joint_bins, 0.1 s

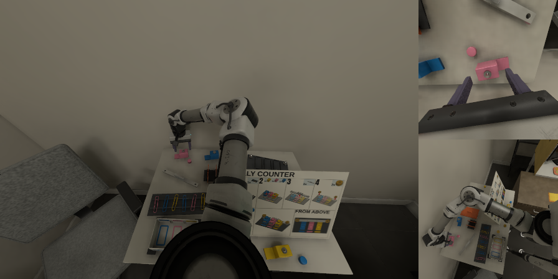R joints 17 105 -122 83 -69 62 -135, 795 171 69, 0 0 -100, -19 98 0, 74. Torso joints 679. Base. Camera 251 2 693, 71 2 -71, 2 -100 0

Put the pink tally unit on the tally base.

128 127 127 127 127 127 128 172 128 128 128 128
